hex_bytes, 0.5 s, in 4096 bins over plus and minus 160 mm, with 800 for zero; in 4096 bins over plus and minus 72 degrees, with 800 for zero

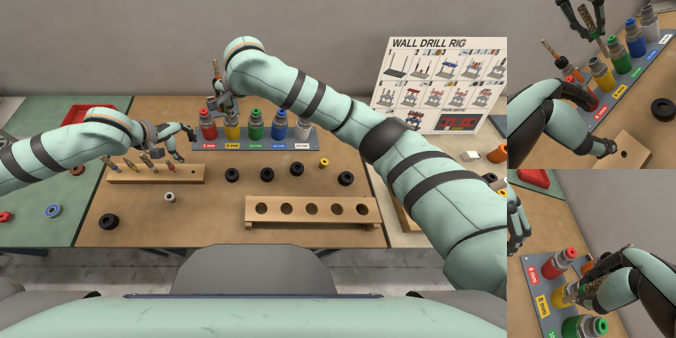R -71 400 404, 0 100 0, -50 0 87, 9, tips 12 27 104, 20 48 106, 6 49 105. L -181 456 316, 25 97 -6, -29 2 -96, 56, tips 13 -5 104, 20 -74 105, 5 -74 105. Base. Head 0 56. Camera 1395, 0 87 48, 100 0 0

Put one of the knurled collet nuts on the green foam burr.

3878C27F7800800800FFF800800800800800800800800800BA8758D3A84B94F6DC4F0800800800800800800800800800800800800800800
